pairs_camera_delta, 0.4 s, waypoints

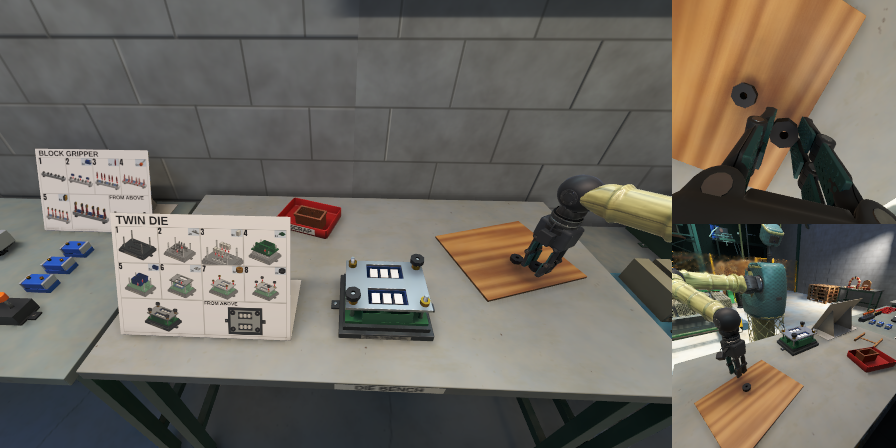R 563 112 810, 0 78 62, 41 57 -72, 31. Base. Camera 659, 0 -79 -62

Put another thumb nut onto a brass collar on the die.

position x=-108 y=-31 z=-35 rotation rx=-0.3 ry=-19.9 rz=-15.7 grip=-11 | base forward=+0 left=+0 turn_left=+0.0
